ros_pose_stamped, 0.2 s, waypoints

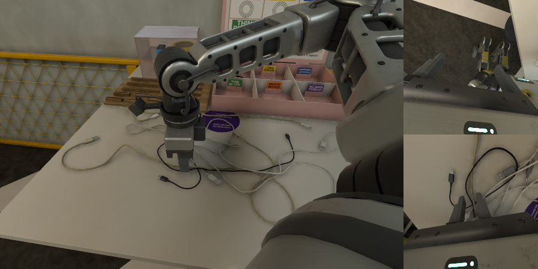R 345 -205 30, 0 0 -100, 76 -65 0, 24. L 234 330 412, 0 0 -100, 0 -100 0, 110. Base. Head -40 42. Camera 104 -53 364, 57 -48 -67, -64 -77 0
right_pose: {position: {x: 0.3448, y: -0.2054, z: 0.0298}, orientation: {x: 0.909, y: 0.417, z: -0.001, w: 0.002}}
right_gripper: {position: 0.0241}
left_pose: {position: {x: 0.2338, y: 0.3300, z: 0.4119}, orientation: {x: 1.000, y: 0.001, z: 0.001, w: 0.001}}
left_gripper: {position: 0.1100}
base: {forward: 0.0000, left: 0.0000, turn_left: 0.000}
head: {pan: -0.696, tilt: 0.733}

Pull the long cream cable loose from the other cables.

right_pose: {position: {x: 0.3480, y: -0.2016, z: 0.0178}, orientation: {x: 0.913, y: 0.408, z: 0.000, w: 0.000}}
left_pose: {position: {x: 0.2335, y: 0.3298, z: 0.4121}, orientation: {x: 1.000, y: 0.001, z: 0.001, w: 0.001}}
